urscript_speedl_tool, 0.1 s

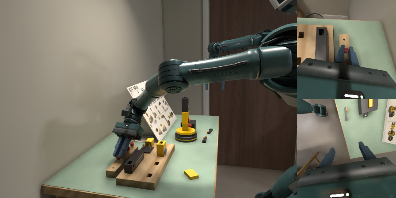R 349 183 1218, 0 100 0, -95 0 31, 74. L -128 348 785, -37 71 -60, -84 1 54, 14. Base. Camera 1164, -1 18 98, 100 5 0

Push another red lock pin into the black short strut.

speedl(in_tool([0.000, 0.000, 0.000, 0.00, 0.00, 0.00]), a=5) # right
rq_move(84) # right
speedl(in_tool([0.075, -0.002, -0.077, 0.00, 0.00, 0.00]), a=5) # left
rq_move(255) # left
set_base([0.000, 0.000, 0.00])
